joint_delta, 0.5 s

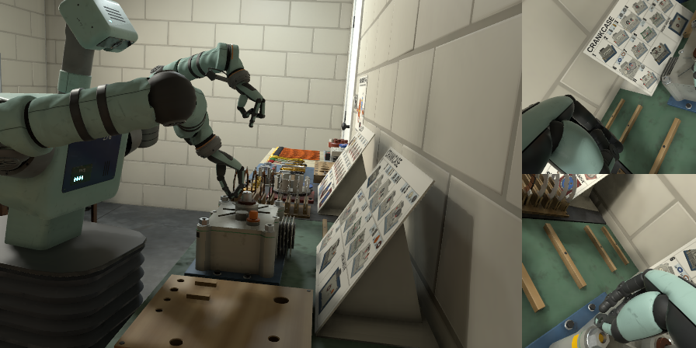R joints 118 14 -81 104 92 -93 123, 372 184 981, 1 1 -100, 90 44 1, 0, tips 15 40 102, 18 57 105, 4 42 104. L joints 86 130 -49 129 139 -78 41, 365 362 1142, 0 0 -100, -98 19 0, 0, tips 18 -37 67, 14 -40 105, 5 -37 62. Torso joints 202. Camera 741 -872 1241, -26 95 -18, 96 28 6

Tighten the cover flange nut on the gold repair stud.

R507504503506514497501501t500499499i500503500m500505501 L499498499498499501499500t500500500i500500500m500500500
